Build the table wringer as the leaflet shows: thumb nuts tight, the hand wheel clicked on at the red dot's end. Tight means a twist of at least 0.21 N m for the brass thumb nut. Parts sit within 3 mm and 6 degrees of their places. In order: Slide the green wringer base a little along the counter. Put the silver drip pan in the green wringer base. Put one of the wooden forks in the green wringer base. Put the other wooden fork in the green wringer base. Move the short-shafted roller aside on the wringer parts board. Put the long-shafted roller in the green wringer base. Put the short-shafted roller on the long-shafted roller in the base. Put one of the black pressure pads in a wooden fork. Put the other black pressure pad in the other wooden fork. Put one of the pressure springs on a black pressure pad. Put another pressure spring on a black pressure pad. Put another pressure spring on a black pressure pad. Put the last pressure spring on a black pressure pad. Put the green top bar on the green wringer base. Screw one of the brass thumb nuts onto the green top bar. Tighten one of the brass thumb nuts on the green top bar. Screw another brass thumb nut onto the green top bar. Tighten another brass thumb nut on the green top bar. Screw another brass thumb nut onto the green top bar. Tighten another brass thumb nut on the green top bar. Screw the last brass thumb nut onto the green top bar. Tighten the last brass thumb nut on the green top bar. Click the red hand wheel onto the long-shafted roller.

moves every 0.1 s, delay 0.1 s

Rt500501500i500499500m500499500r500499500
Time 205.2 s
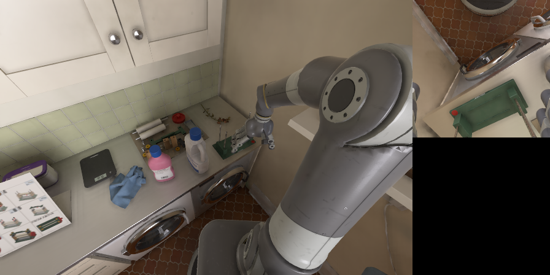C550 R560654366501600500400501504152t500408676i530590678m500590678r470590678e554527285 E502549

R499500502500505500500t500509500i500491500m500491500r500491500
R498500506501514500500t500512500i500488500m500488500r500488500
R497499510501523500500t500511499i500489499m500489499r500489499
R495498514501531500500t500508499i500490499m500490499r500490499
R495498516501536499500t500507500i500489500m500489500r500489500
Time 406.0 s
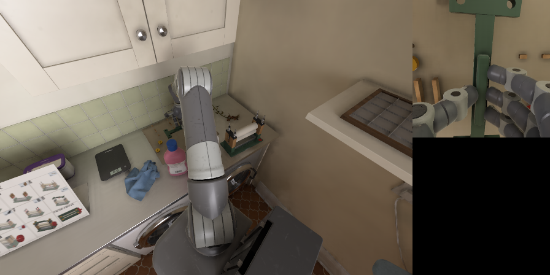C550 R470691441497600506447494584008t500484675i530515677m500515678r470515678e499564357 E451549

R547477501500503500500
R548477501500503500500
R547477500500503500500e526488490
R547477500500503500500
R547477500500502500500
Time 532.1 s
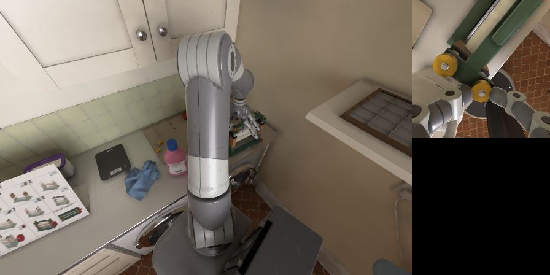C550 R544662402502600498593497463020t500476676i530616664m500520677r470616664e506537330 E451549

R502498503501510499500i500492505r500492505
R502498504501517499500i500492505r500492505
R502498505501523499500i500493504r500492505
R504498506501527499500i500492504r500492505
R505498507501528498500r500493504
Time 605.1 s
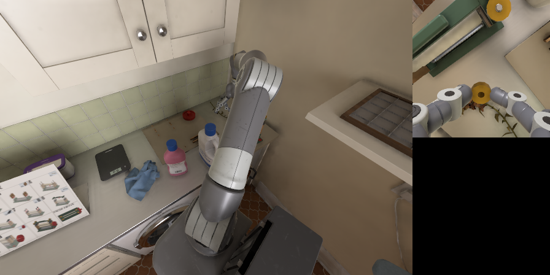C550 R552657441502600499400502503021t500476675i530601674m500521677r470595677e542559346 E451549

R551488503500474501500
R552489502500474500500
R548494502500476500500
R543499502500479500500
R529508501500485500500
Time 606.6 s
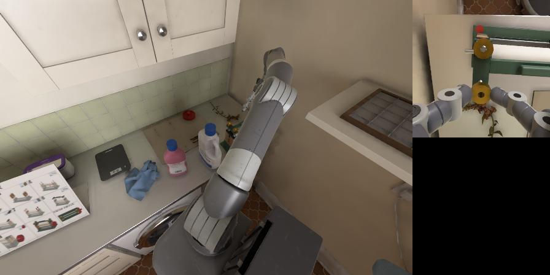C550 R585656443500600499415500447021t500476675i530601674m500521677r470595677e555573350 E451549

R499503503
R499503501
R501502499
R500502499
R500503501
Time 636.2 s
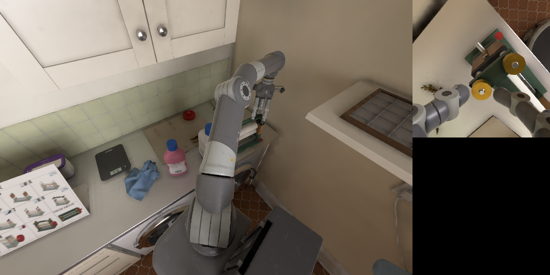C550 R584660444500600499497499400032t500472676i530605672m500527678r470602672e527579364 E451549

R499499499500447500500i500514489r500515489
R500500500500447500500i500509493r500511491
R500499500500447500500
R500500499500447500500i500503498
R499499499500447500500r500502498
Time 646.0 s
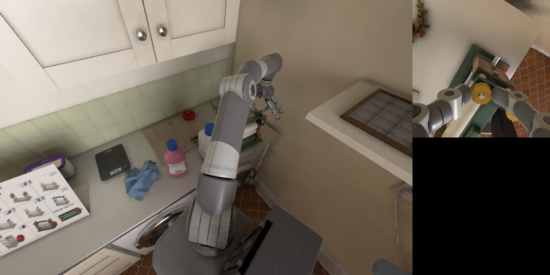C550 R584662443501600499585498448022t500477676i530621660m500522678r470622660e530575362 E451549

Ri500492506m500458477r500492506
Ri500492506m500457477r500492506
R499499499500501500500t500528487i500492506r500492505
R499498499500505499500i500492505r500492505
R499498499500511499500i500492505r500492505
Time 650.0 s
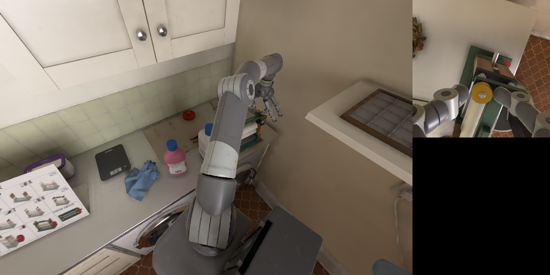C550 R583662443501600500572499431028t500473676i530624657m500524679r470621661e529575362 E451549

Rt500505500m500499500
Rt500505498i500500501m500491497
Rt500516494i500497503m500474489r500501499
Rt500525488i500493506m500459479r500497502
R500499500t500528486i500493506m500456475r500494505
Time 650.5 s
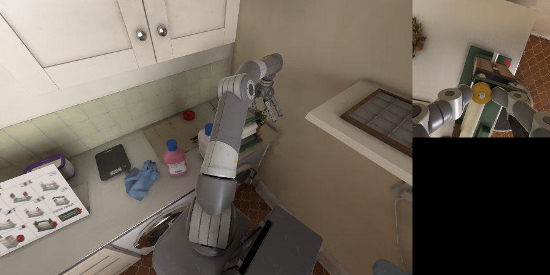C550 R583662443501600500572499431021t500477675i530622660m500521678r470618663e529576362 E451549

Rt500529487i500492506m500456476r500494505
Rt500528487i500492506r500495503
R500498499500501500500i500492506r500496503
R500499500499506499500i500492505r500496503
R500499500499512499500i500492505r500495503
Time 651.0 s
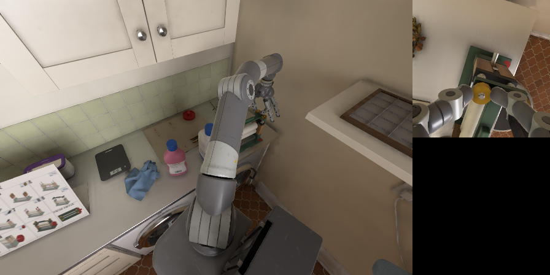C550 R584662443502600499570498429021t500477675i530610669m500521678r470610669e529576363 E451549

R500499499499518499500i500492505r500498501
R500499499500523500500i500492505
R500499499500526500500i500493504m500456475r500498501
R498499499500526500500
R497499499500526500500m500458476r500496502
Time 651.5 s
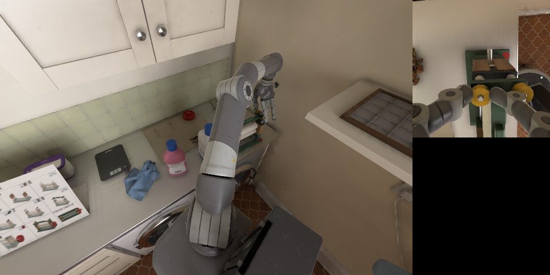C550 R584662443502600498535497406019t500478675i530599675m500520678r470605672e528579364 E451549

R497499499500525500500r500496502
R499499500500523501500
R499499500500520501500i500499500r500496502
R500499500500512500500
hold
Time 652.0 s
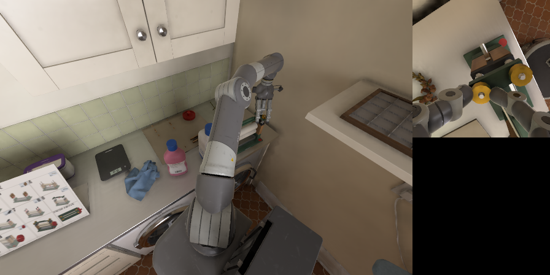C550 R584662443500600497499497400020t500477675i530597675m500521678r470600674e527581365 E451549

Ri500497501m500457476r500497501
R499499500500502500500
Rt500521491i500499500m500466484
Rt500507498i500501500m500488496r500501500
Rt500499500i500502499m500501500r500502499
Rt500498500m500502500
Rt500497500m500502500
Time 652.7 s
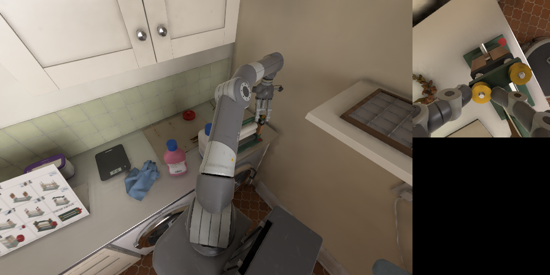C550 R584662443500600497498497400025t500475676i530596676m500524678r470598675e527581365 E451549

Rt500496500m500502500
Rt500490500i500513493m500509499r500513493
Rt500492500i500517490r500519489
Ri500516490m500506500r500518489
Ri500514490r500511491
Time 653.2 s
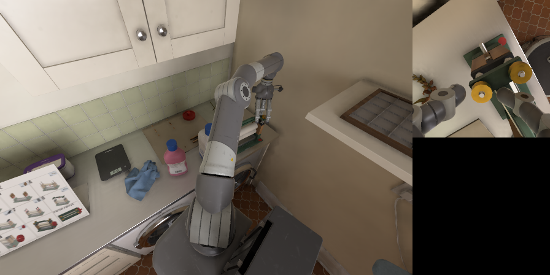C550 R584662443500600497498497400042t500467676i530611667m500532678r470615665e527581365 E451549

R500498500i500511492r500507494
R500488500i500508494r500507494
R498480500500497500500i500505496
R488485503498484502500i500503497
R477496506496472503500
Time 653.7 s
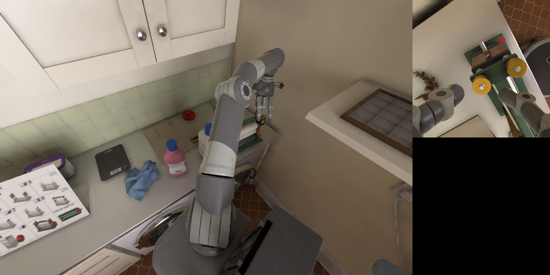C550 R582656444499600496508496400044t500466676i530623658m500533678r470624657e528580365 E451549

R472505509495465503500
R470509509494463503500
R470510508494463502500
R470510509494463502500
R468510509494463501500
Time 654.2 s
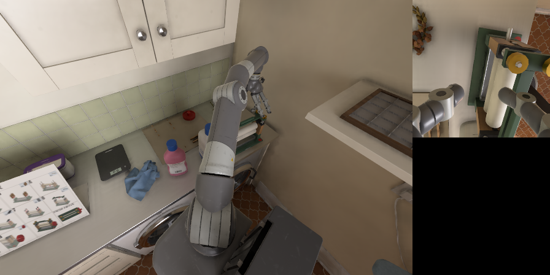C550 R565660448502599485571488430044t500466676i530624657m500533678r470624657e525587368 E451549

R468510509495463500500
R469509509496463500500
R469508509496463500500
R470508510496463499500
R470508510496463498500
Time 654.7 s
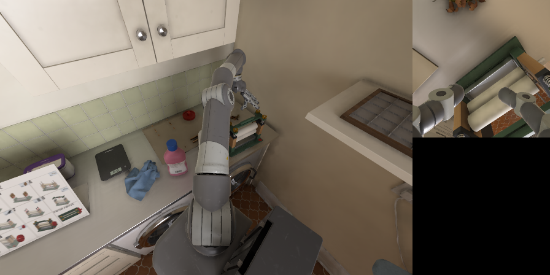C550 R549666452515597482599484496044t500466676i530624657m500533678r470624657e513589370 E451549

R469507510496463498500
R470506509497463499500
R470507509497463499500
R470506509498463498500
R469507510498463498500
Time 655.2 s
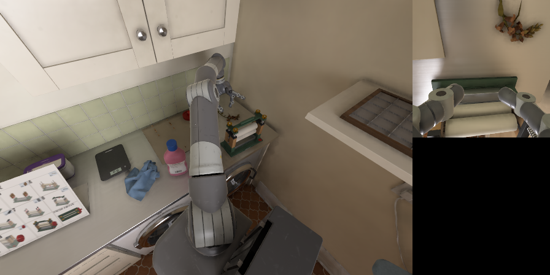C550 R533670458528596492575484564044t500466676i530624657m500533678r470624657e499583368 E451549

R470506510498464498500e487484491
R471506509498464498500
R471506510498463498500
R471506510498463498500
R471506510499463498500
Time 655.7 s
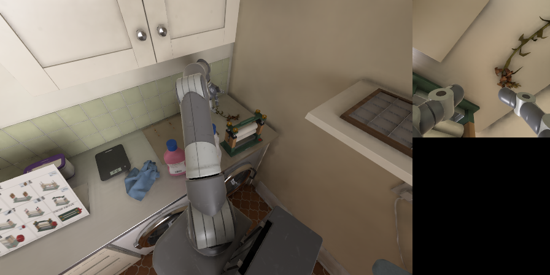C550 R517673464532594509513486598044t500466676i530624657m500533678r470624657e493575363 E451549

R472506510499463498500
R472507509499463497500
R472507510500463497500
R471508511500463498500
R472507511500463497500
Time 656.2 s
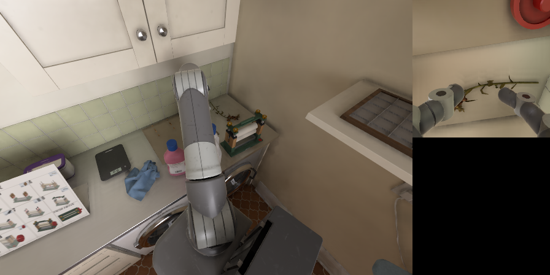C550 R501677471523593528443489582044t500466676i530624657m500533678r470624657e494570361 E451549

R472507512500463497500
R471508513501463497500
R471509514502463498500
R470510514502463498500
R470511515502463498500
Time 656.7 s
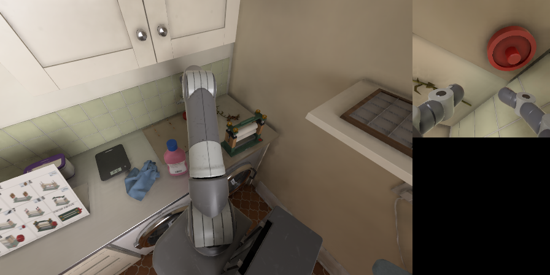C550 R484682479504592540403494523044t500466676i530624657m500533678r470624657e501574364 E451549

R471515516502466498500
R474518515502470498500
R483520510502481499500
R494519504501492501500
R499512500
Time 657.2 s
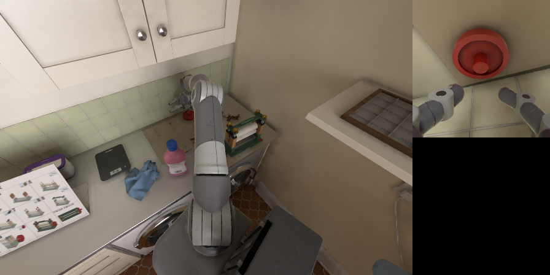C550 R471691486489591540403498478044t500466676i530624657m500533678r470624657e506587370 E451549

hold
hold
R500500500
R500502500500500500500
R501511501
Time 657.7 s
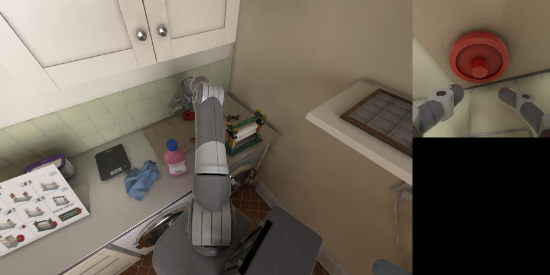C550 R471692486488591540403497478044t500466676i530624657m500533678r470624657e506588370 E451549

R501520501
R500524501
R500520501
R500514500
R500507500
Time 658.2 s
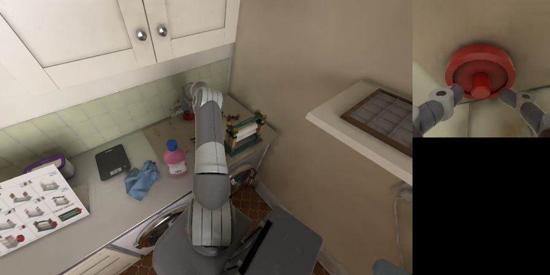C550 R471703486488591540403497478044t500466676i530624657m500533678r470624657e506594372 E451549

hold
hold
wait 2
Rt500504500m500496500
Rm500495500
Rt500504500m500495500
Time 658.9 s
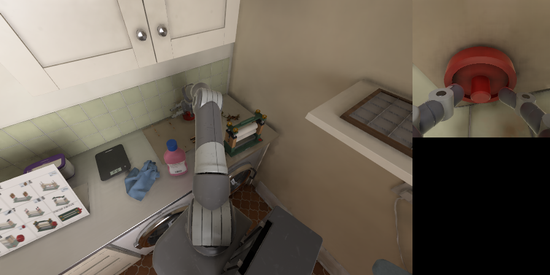C550 R471703486488591540403497478040t500467676i530624657m500531678r470624657e506595372 E451549

Rt500504500m500495500
Rt500504500m500495500
Rt500504500m500495500
Rt500504500m500495500
Rt500504500m500495500
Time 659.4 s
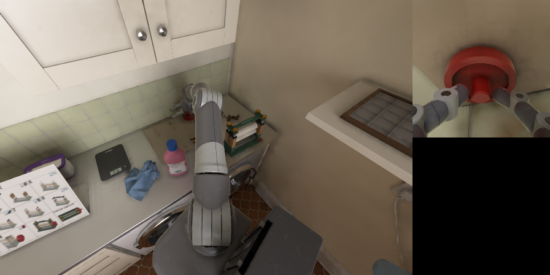C550 R471703486488591540403497478027t500473675i530624657m500523678r470624657e506595372 E451549

Rt500504500m500495500
Rt500499500m500499499
Rt500510496i500498502m500483493r500498502
Rt500521492i500495504m500467484r500494505
Rt500529487i500493506m500458476r500493506
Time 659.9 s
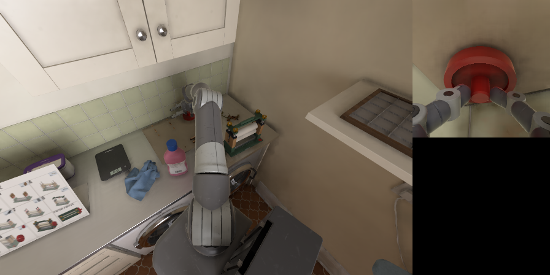C550 R471704486488591540403497478020t500476675i530622658m500519677r470622659e506595372 E451549

Ri500492506m500459477r500492506
Rt500528487i500492506r500492506
R500497500i500492506m500459477r500492506
R501494500i500492505r500492505
R501488499i500492505r500492505
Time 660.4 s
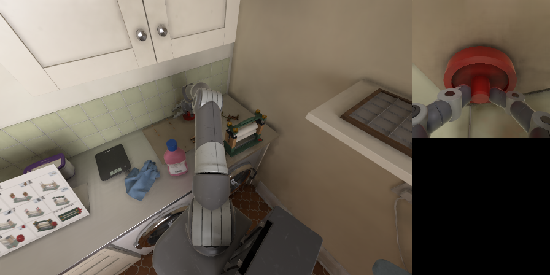C550 R472703486488591540403497478019t500477675i530610667m500518677r470610669e506594372 E451549

R500483499i500492505r500492505
R500477499i500492504r500492504
R501472499t500528487i500492504r500494503
R501466500i500493504r500496502
R500462500i500495503r500495502
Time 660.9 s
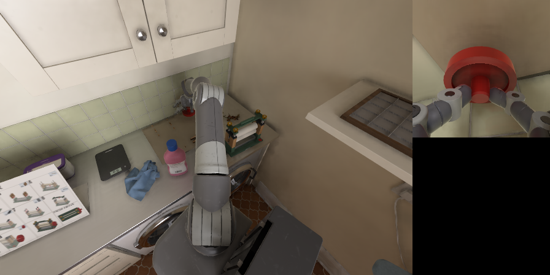C550 R472689486488591541403497478019t500477675i530599674m500518677r470599674e507586369 E451549

R499465499
R499472499
R500484499
R500494500
hold
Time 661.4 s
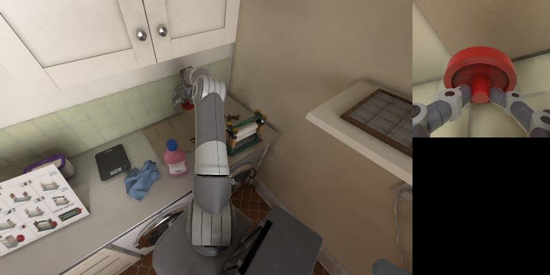C550 R472677486488591540403497478019t500477675i530596676m500518677r470595676e507580367 E451549

hold
R502492492502505504500
R504483483505510508500
R507475475507514510500
R509473471508516511500
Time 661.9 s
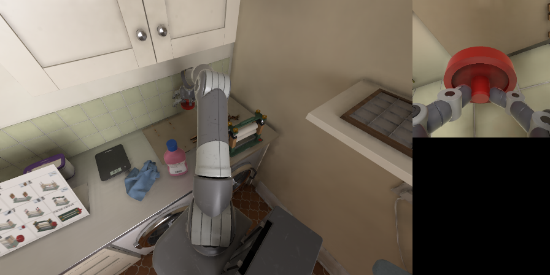C550 R473671480485586548401488491019t500477675i530596676m500518677r470595676e510567360 E451549

R508472468510517511500
R508471466512518511500
R507473470511516509500
R505479477509512505500
R504484483507509503500
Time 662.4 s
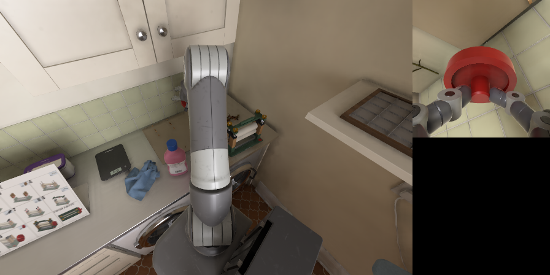C550 R478656465488572569406470516019t500477675i530596676m500518677r470595676e501544339 E451549

R504486485506508503500
R504487485506508502500
R502490489505505501500
R499496496502502499500
R501499501500501499500
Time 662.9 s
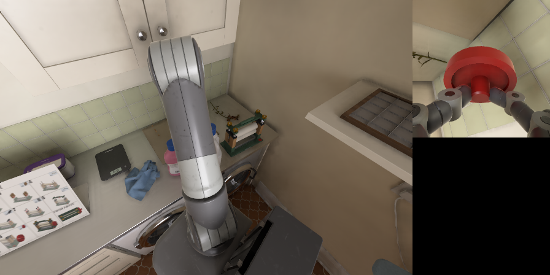C550 R480650459494565576409464523019t500477675i530596676m500518677r470595676e489539330 E451549

hold
hold
hold
B500500498
R500500500 B500500489
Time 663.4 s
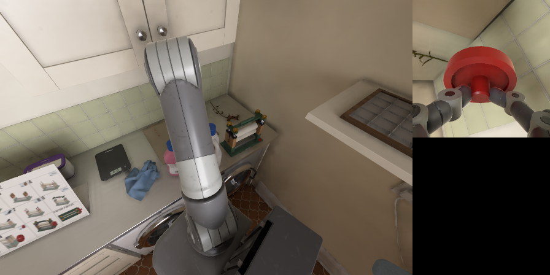C550 R480650459494565576409465523019t500477675i530596676m500518677r470595676e488539329 E451549

B500500473
R502500500 B500500457
R503500501 B500500445
B500500437
R501499500 B500500435
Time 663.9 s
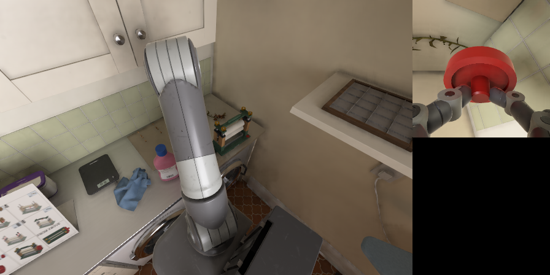C550 R480651459494565576409465523019t500477675i530596676m500518677r470595676e488540330 E451549

B500500439
B500500447
R499499499 B500500460
B500500476
R498499499
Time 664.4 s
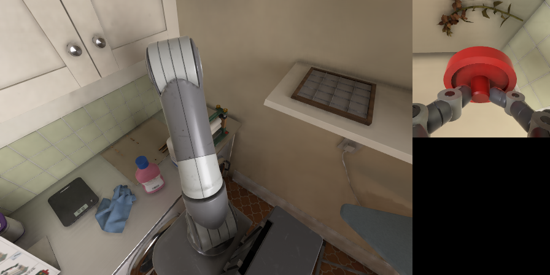C550 R480651459494565576409465523019t500477675i530596676m500518677r470595676e489540330 E451549

R497499499
R498499499
hold
hold
hold
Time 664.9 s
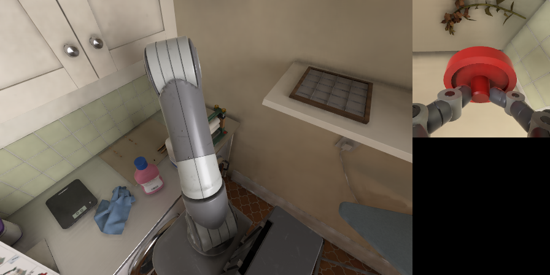C550 R479651459494565576409465523019t500477675i530596676m500518677r470595676e488540329 E451549

hold
hold
Ri500499501m500460478e502502498
hold
R500498499e502504496
Re503505495
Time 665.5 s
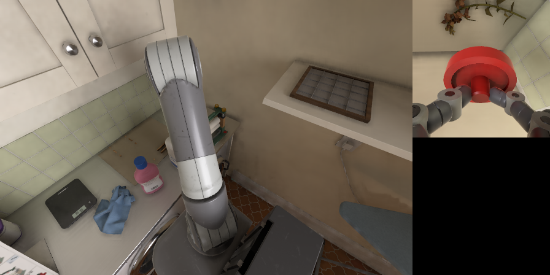C550 R479649459494565576409465523019t500477675i530595676m500518677r470595676e489539328 E451549

Re503506495
Re503506495
R500499500e504508494
Re504509493
Re504509493
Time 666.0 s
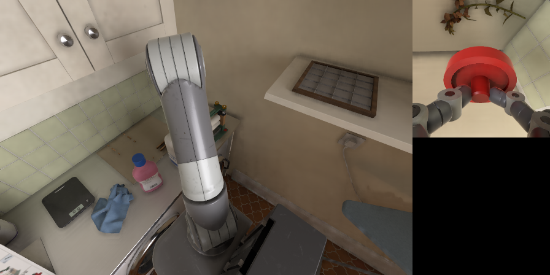C550 R479642459494565576409465523019t500477675i530595677m500518677r470595676e491536325 E451549

Re505510493
Re506511492
Re506512492
Re506513491
Re506514491
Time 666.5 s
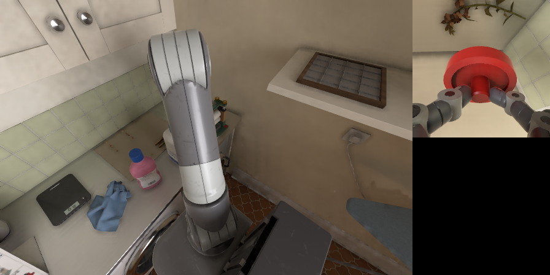C550 R479633459494565576409465523019t500477675i530595677m500518677r470595676e494534321 E451549

R500499500e506515491
Re506515491
Re506516492
Re505516492
Re505516492
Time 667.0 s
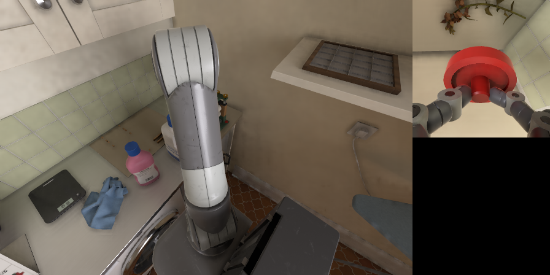C550 R479622459494565576409465523019t500477675i530595677m500518677r470595676e497531317 E451549

Re505516493
Re504516493
Re503516493
Re503517494
Re503517494
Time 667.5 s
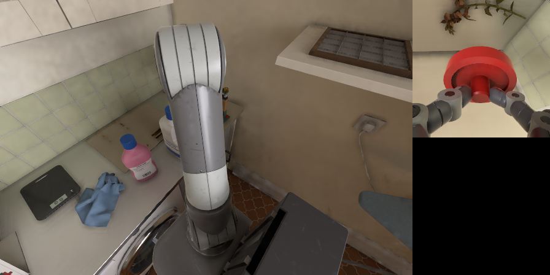C550 R479611459494565576409465523019t500477675i530595677m500518677r470595676e499529313 E451549

Re503517494
Re503517494
Re503518495
Re502518495
Re502518495
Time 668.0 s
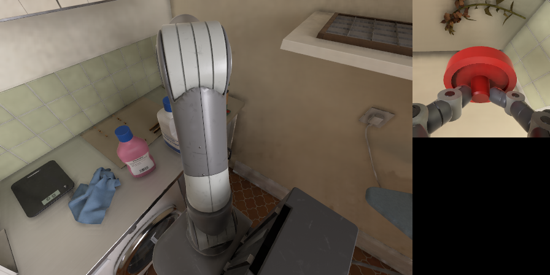C550 R479600459494565576409465523019t500477675i530595677m500518677r470595676e500528310 E451549

Re502518496
Re501518496
Re501518496
Re501519497
Re501519497
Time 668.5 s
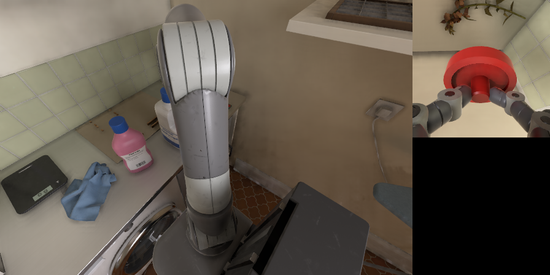C550 R479589459494565576409465523019t500477675i530595677m500518677r470595676e501527308 E451549

Re501519497
Re501519498
R500500500e501519498
R500500500e500517499
Re500515499
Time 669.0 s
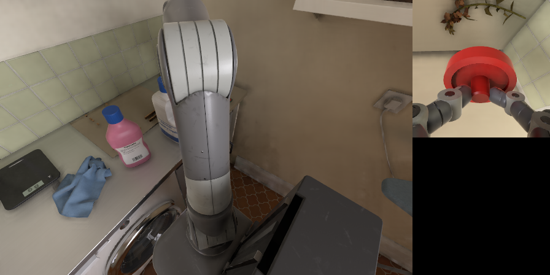C550 R479578459494565576409465523019t500477675i530595677m500518677r470595676e501527307 E451549

Re500512499
Re500510500
Rt500529486m500460479e500509500
Re500508500
Re500507500
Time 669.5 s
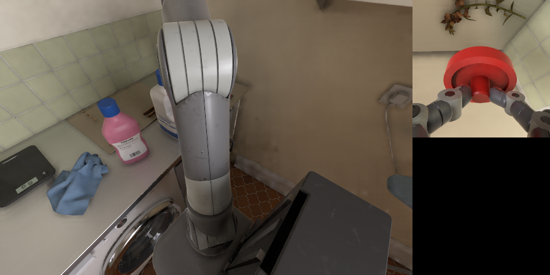C550 R479572459494565576409465523019t500477675i530595677m500519677r470595676e502527307 E451549

hold
R500501499e501504500
Re500503500
hold
hold
